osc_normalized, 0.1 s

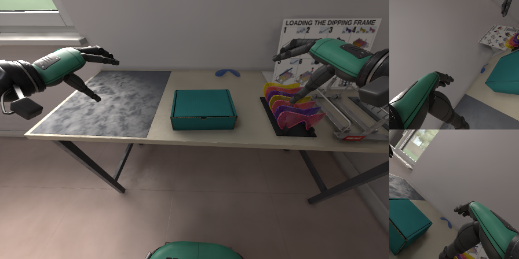R 531 -205 221, 56 26 -79, 72 33 61, 96, tips 15 -13 123, 21 104 125, 4 107 126, -12 107 121, -28 104 102. L 544 285 200, 64 -19 -75, -62 44 -64, 96, tips 15 12 123, 21 -106 124, 4 -106 125, -13 -107 122, -28 -105 102. Base. Head 3 34. Camera 192 5 391, 67 5 -74, 6 -100 -1

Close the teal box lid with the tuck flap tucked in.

done
